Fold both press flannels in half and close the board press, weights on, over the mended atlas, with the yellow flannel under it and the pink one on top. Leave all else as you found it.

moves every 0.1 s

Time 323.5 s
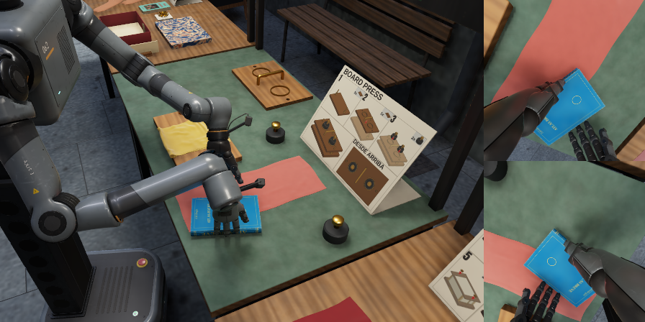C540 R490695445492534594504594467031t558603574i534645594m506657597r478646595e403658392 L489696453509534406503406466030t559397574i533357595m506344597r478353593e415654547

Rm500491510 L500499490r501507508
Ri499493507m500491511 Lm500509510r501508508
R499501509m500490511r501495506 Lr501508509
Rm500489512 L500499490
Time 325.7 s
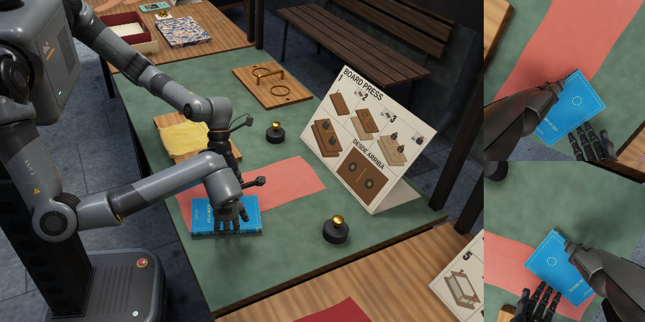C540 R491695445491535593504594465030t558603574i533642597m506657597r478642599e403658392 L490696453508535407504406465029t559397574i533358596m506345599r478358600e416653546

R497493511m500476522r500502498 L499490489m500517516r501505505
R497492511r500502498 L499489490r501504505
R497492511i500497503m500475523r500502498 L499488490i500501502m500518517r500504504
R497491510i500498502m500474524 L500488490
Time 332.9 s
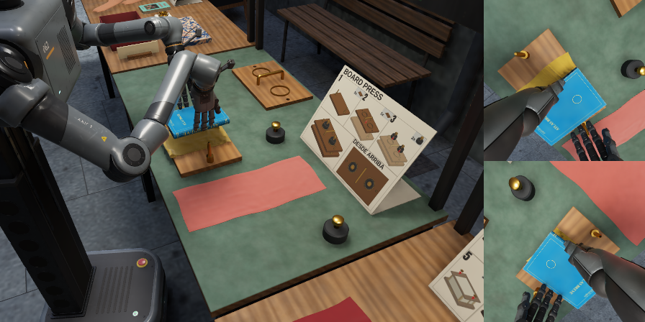C540 R464670534460536584516593468028t558603574i533642596m506653601r478644596e434646424 L459671541540536416515407468028t559397574i533359599m506345599r479359601e354642590

R484511522m500471523r500499501e499501504 L496511501i500496493r500497494
R487512519e497504505 L498513499i501496492r500497494
R488514517r500499502e493507506 L500515497i501495491r500497495
R489514515r500499502e491510506 L501515495i501496491r500499500
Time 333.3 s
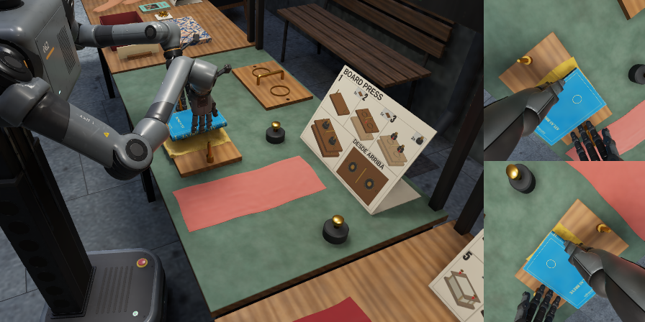C540 R461677539460536585516593468029t558603574i533642596m506654600r478644597e435645425 L456678547540535415515406468030t559397574i534355593m506345599r478355594e350642589

R490513514507500504500r500499501 L502513493i500500501r500498500
R491510513 L502510491i499505508r500500502
R491507512 L502508490i499504507r500502503
R491504510m500470524 L503505489i500503504
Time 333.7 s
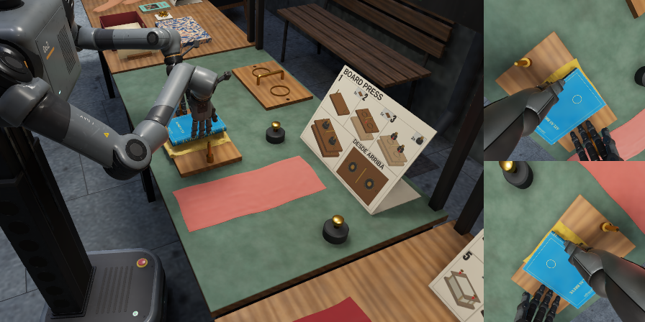C540 R461683541460536584516593468029t558603574i533642596m506654600r478644597e433646427 L456684548540535415515406468029t559397574i533357596m506345599r478354595e349643588

R491501510 L503502489
Rr500500501
Rm500469524 Lr500501501
hold
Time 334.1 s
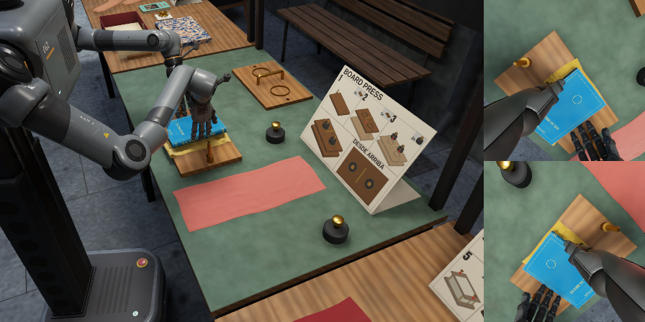C540 R461684541460536584516593468029t558603574i533642596m506654600r478644597e433646427 L456685548540535415515406468029t559397574i533357596m506346599r478355596e348643587

hold
R492497510m500468524r500500499 L504498489i500501501
R491498510r500501499 Lr500500501
R491499510508501503500r500502498 L504499490r500501501
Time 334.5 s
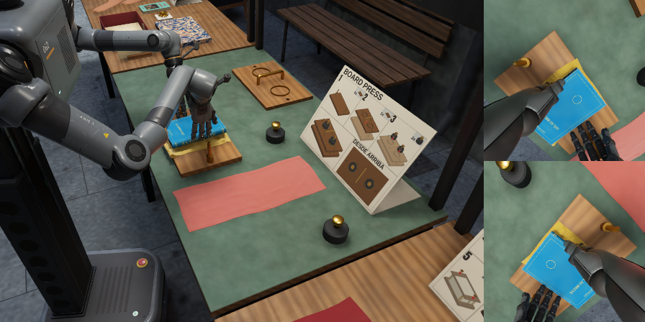C540 R461685540460536584516593468028t558603574i533642596m506653601r478645597e433647427 L456685548540536415515407468029t559397574i533358596m506345599r478356597e348643587

R491499511r500501498 L503500490493501496500i500501501r500500501
R491500511507502504500r500501498 L503502489492502496500
R491501510507502504500r500499500 L504503489i500501501
R491503511r500501499 L504503489493501496500i500501502
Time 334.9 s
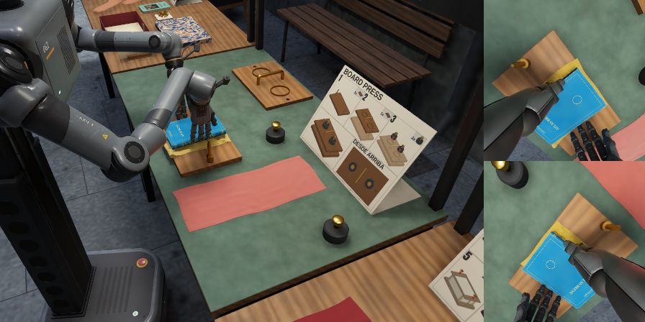C540 R461687540462536585515593467028t558603574i533642596m506653601r478643599e432647427 L456687548538535415515406468029t559397574i533358597m506345599r478356598e349643587

R491503511 L504503488493501496500r500500499
R491502511508501503500 L503503488i500500501
R491501511m500470523r500501498 L503503488
R491501511r500501498 L503503488i500501501
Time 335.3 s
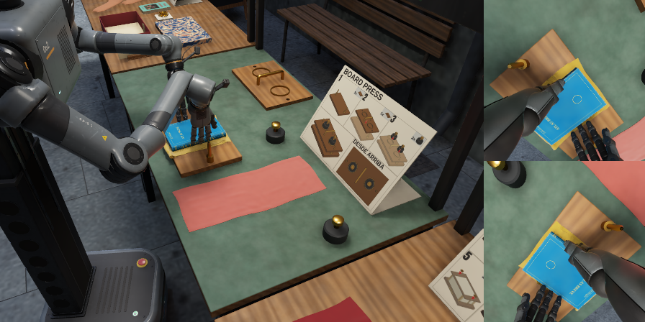C540 R460689540463536586515593467028t558603574i533642596m506653601r478644597e431648426 L455689548537535414514406468029t559397574i533358598m506345599r478358600e349644587

R492500511r500500498 L504501489i500503503
R492499511r500501497 L504500489r500497496
Rr500501497 Li500500499r500497495
Rm500471522r500501496 Lr500497494
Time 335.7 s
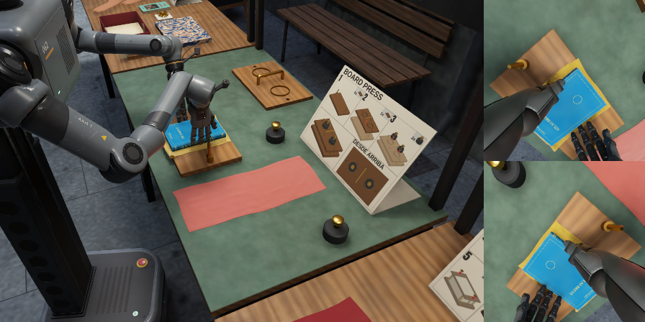C540 R460690540463536586516593467028t558603574i533642596m506652602r478644598e431648427 L455690548538536415515407467027t559397574i533360600m506346600r478358601e349644587

R492499512508500504500r500502495 Li500497497
Rr500502495 Li500497496r500497494
R492498511r500501499 Li500498497r500499495
Rr500500502 Lr500500499
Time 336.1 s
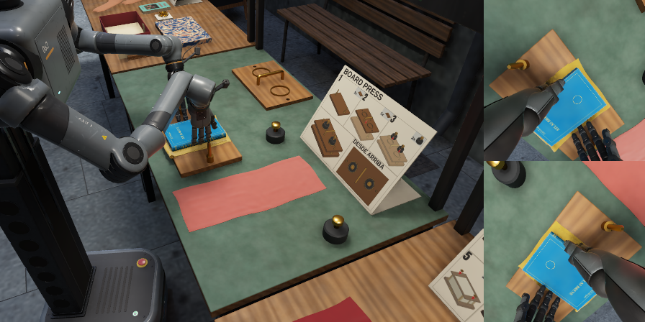C540 R460690541463536586515593467028t558603574i533642596m506652602r478646593e431648427 L455690548538536415514407467028t559397574i533359597m506346600r478356595e349644587

Rm500472522 Li500498498r500501502
R492498510r500498503 L503499489m500531524r500500503
R492498509 L503499490
R493498508m500472522 L503499491i500499500r500501503
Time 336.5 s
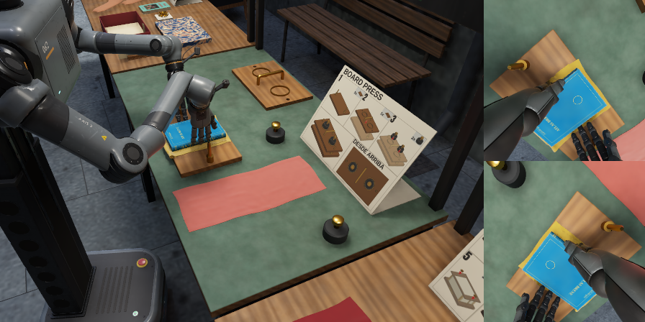C540 R460690540463536586515593467028t558603574i533642596m506652602r478644597e431648427 L455690548538536414514407467028t559397574i533357596m506347601r478356597e349644587

R494498507 L502498492m500530523r500499500
R494498505m500473521 L502498493i500501501r500500501
R495498504 L502498494r500500499
R495497504m500474519 L501497495m500527521
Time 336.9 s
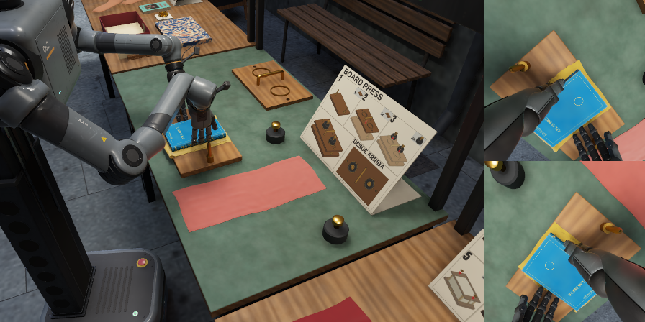C540 R461690539463535586515594469027t558603574i533642596m506650605r478644597e431649425 L455690550538534414514406469026t559397574i533358597m506350605r478356598e348644587

R496497503 L500497496
R496496502 L500497497
R496496502 L500497498m500522516
R497496502m500480515 L500497498m500519514
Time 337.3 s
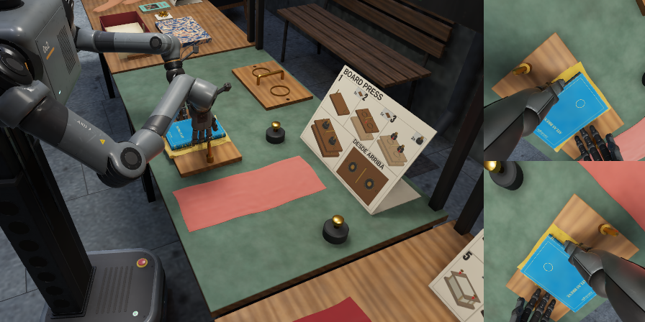C540 R461689537462533587514594470024t558603574i533642596m506645609r478644597e430649424 L454689551538533414513406470024t559397574i533358597m506355610r478356597e347643587

R498497501 L500497498m500517512
R498497501 L500497498m500515511
R498497501m500484511 L500497498m500513510
R497497501m500487509 L501497498m500512508
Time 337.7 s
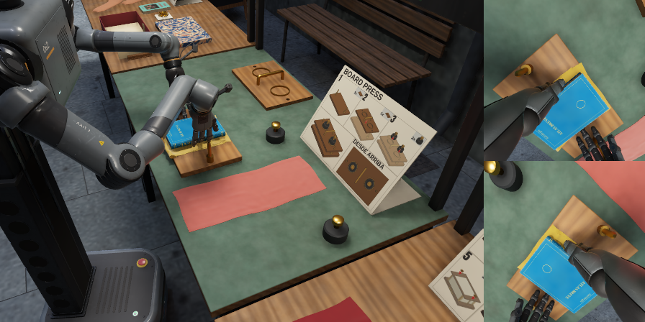C540 R462689536462532587513595471022t558603574i533642596m506641613r478644597e430649422 L453689552538531413512405471023t559397574i533358597m506356611r478356597e346643587

R497497502m500489507 L501498498m500510507
R498497502m500492506 L501498497m500508506
R498495502m500493505 L500495497m500508506
R498491502m500495504 L500491497m500507505
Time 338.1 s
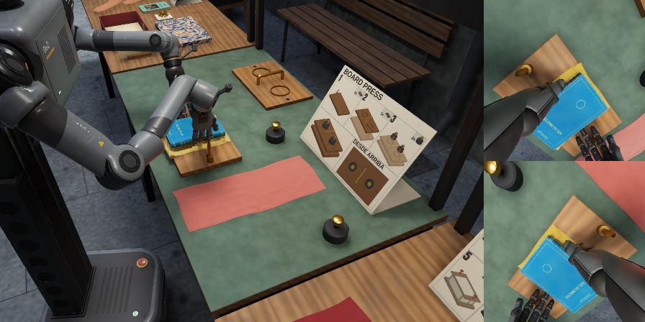C540 R462688536462531587513595472022t558603574i533642596m506642612r478644597e430649422 L453688553538530413512405472023t559397574i533358597m506356611r478356597e346643587

R498483500m500496503 L499484499m500506504
R499476499m500498502 L499477500m500504503
R500471498m500499501 L499471500
R503470495m500508493e508491494 L499469502m500492494
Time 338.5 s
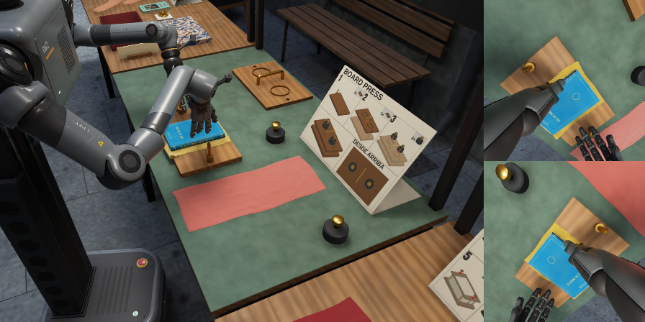C540 R462677535462529588512596474022t558603574i533642596m506640614r478644597e431648421 L453677553539529413511404473021t559397574i533358597m506360613r478356597e345641588

R505468494m500510491 L500467502m500491492
R505469494m500509492 L502468501m500490491
R504472494m500507493 L503471499m500493493
R504475495 L503475498
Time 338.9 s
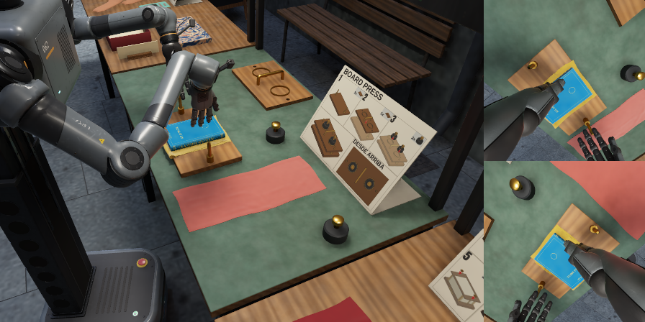C540 R464664532462529588512596474028t558603574i533642596m506652603r478644597e435644418 L454664553539529412511404474027t559397574i533358597m506348603r478356597e346638590

R503482496m500502497 L502483499
R502489497 L501490499m500499499
R501495499 L500495500
L500498500
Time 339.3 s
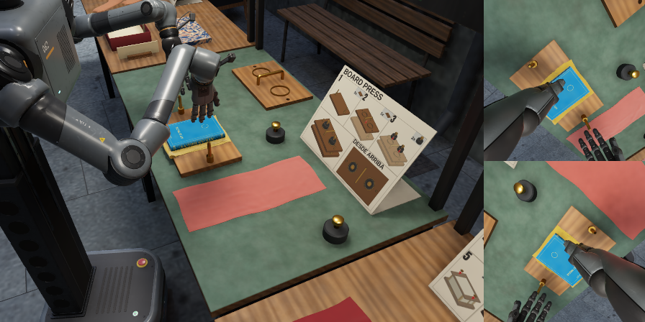C540 R465660532462529588512596474028t558603574i533642596m506653601r478644597e436643418 L454661553539529412511404474028t559397574i533358597m506347602r478356597e347637591

hold
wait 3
Lt509506503i499504505m500502502r500500501
Lt521529518i499511511m500513511r501505506
Lt516559536i497525521m500529519r502514513
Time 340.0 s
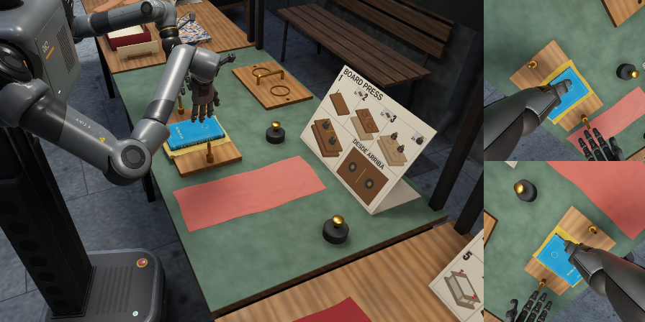C540 R465660532462529588512596474028t558603574i533642596m506653601r478644597e436643418 L454661553539528412511404474035t574411583i532365604m506355609r478359600e347637591

Lt485583546i497527520m500535519r502521517
Lt440591532m500531511r503525516
Lt446562516i498515508m500519505r502518510
Lt463533500r502516507
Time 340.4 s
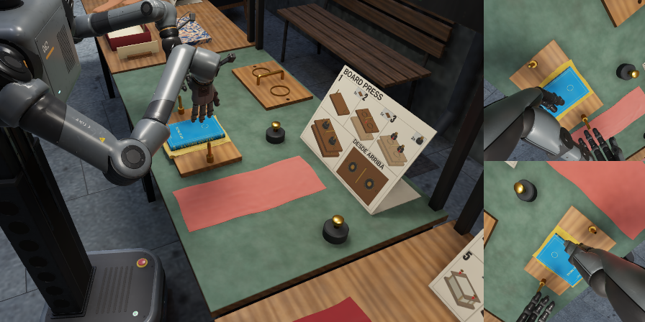C540 R465660532462529588512596474028t558603574i533642596m506653601r478644597e436643418 L454661553539528412511404474096t527505624i529391622m506391624r481385618e347637591

Lt485513497
hold
Rt505497502i500498503m500499501 Lm500501500
Rt521476515i499490511m500491508r500497503 Lr500501500
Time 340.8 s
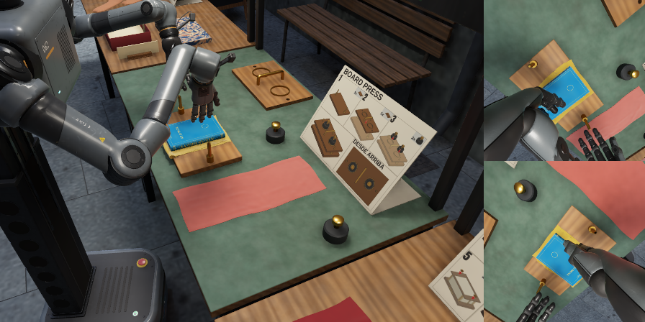C540 R465660532462529588512596474029t561601575i533642598m506652602r478644597e436643418 L454661553539528412511404474096t517513622i529394623m506393625r482392621e347637591

Rt519447533i498480518m500476517r501487512
Rt493420545i497472521m500470518r503476518
Rt448409537i497473517m500471514r503471519
Rt441433518m500476507r502481511
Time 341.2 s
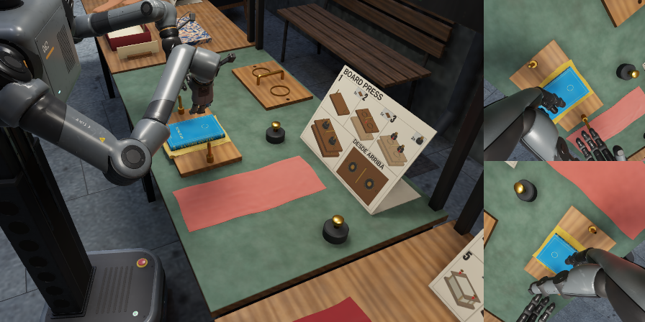C540 R465660532462529588512596474085t548513625i530611621m506619622r481617617e436643418 L454661553539528412511404474096t517513622i529394623m506393625r482393621e347637591

Rt461462502m500485504r501485506
Rt486483496
Rt493493498
Rt494497499m500499500
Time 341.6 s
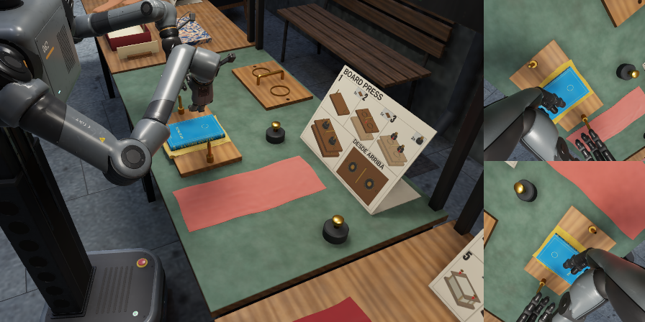C540 R465660532462529588512596474096t520488622i529606623m506608625r482607621e436643418 L454661553539528412511404474096t517513622i529394623m506393625r482393621e347637591

R501500499500499500500 L500500500501501500500
R502501498500498499500 L501501500501502500500
R503502496499497497500 L502502500502503499500
R504503494499495496500 L503503500503505498500
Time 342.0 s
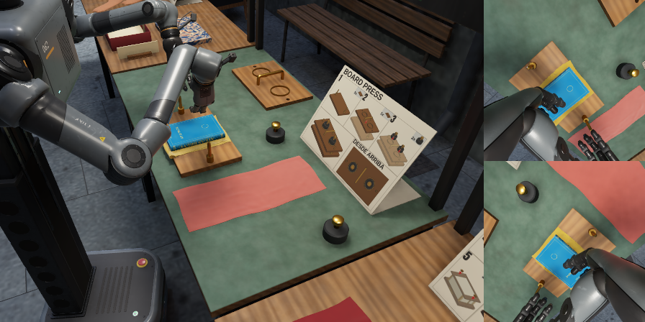C540 R465661530460531586516595474096t517487622i529606623m506607625r482607621e437642418 L454661553536530412509405471096t517513622i529394623m506393625r482393621e348637592

R506504491499493495500 L504504499505507497500
R508505489499491493500 L505506498506509496500
R509505488498490492500 L507506497507511495500
R510505486498489491500 L507506497508512495500
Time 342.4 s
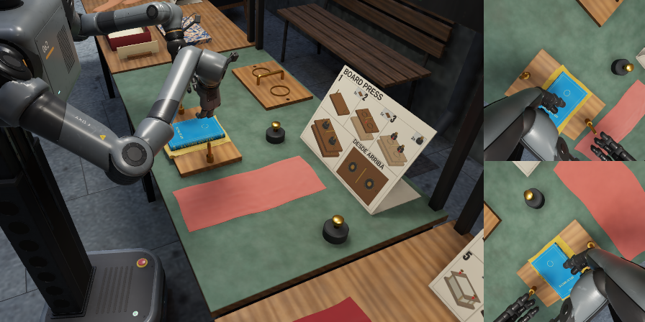C540 R468663525452537579529592475096t517487622i529606623m506607625r482607621e438640416 L457664552525537410498408462096t517513622i529394623m506393625r482393621e352636594

R511506485498488491500 L508506496508512495500
R511506485498488491500 L509506494508512495500
R511506485498488491500 L509506493508512495500
R511506484499488491500 L509506492508512495500
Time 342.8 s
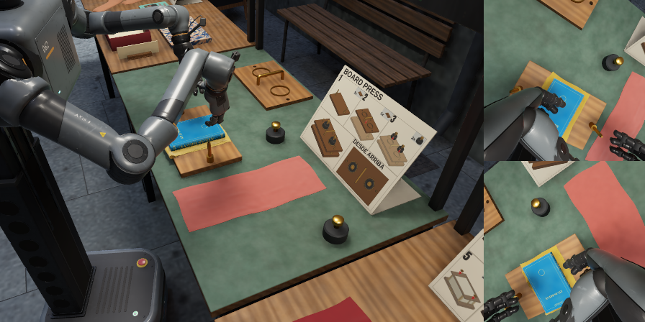C540 R473666519444546569546587479096t517487622i529606623m506607625r482607621e440636414 L460667550511546412484413453096t517513622i529394623m506393625r482393621e359634596

R511506484499488491500 L509506491508512495500
R512506484498488491500 L509506490508512494500
R512506484498488491500 L509506490508511494500
R512506483498488490500 L510505490508511495500
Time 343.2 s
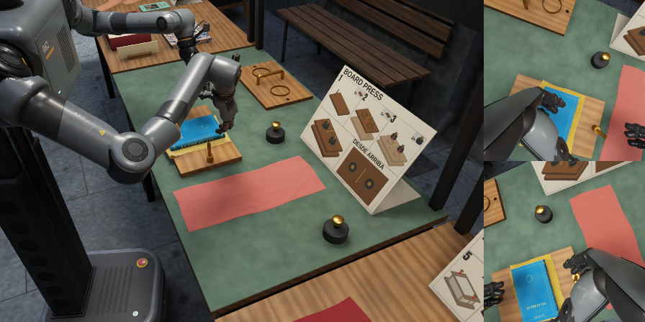C540 R477669512439554558558580486096t517487622i529606623m506607625r482607621e441634411 L463670546501554416470420448096t517513622i529394623m506393625r482393621e366633597

R512506483498489490500 L510505489508512495500
R511506483498489491500 L511505487508512495500
R512506482498488491500 L512505485508512495500
R513505482498488491500 L512504483508512495500
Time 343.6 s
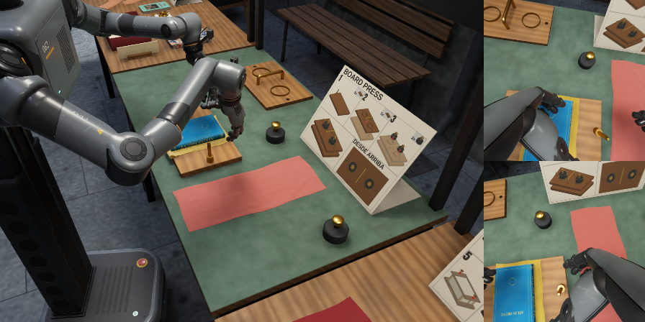C540 R483672503439566544572569497096t517487622i529606623m506607625r482607621e442632408 L468673540490566425453431446096t517513622i529394623m506393625r482393621e375633597

R513504481499488491500 L513504481508512494500
R513504481499488491500 L514504479508511494500
R513504480498489491500 L514504477508511495500
R513505480498489491500 L514504476508512495500
